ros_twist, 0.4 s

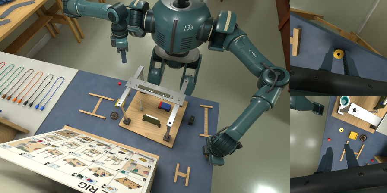R 302 -200 262, 13 -1 -99, 86 49 11, 29. L 563 295 18, 1 1 -100, 97 24 1, 24. Base. Camera 775 105 805, -47 -22 -86, -32 94 -6

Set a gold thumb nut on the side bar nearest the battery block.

right_twist: {linear: {x: 0.000, y: 0.000, z: 0.000}, angular: {x: 0.00, y: 0.00, z: 0.00}}
right_gripper: {position: 0.029}
left_twist: {linear: {x: -0.009, y: -0.004, z: 0.060}, angular: {x: 0.00, y: 0.00, z: 0.00}}
left_gripper: {position: 0.000}
cmd_vel: {linear: {x: 0.000, y: 0.000}, angular: {z: 0.000}}
